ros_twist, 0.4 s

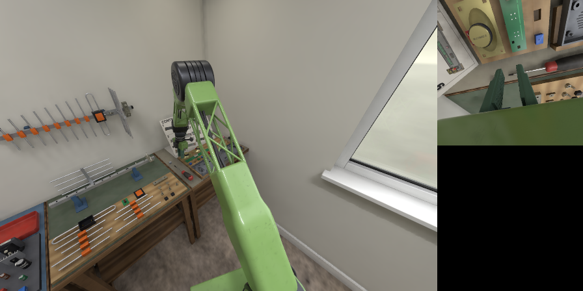R 879 200 46, -7 11 -99, -87 -49 1, 25. Base. Camera 25 170 701, 79 -23 -56, -28 -96 0

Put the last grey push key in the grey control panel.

twist: {linear: {x: 0.054, y: 0.162, z: -0.041}, angular: {x: 0.08, y: 0.04, z: 0.00}}
gripper: {position: 0.025}
cmd_vel: {linear: {x: 0.000, y: 0.000}, angular: {z: 0.000}}
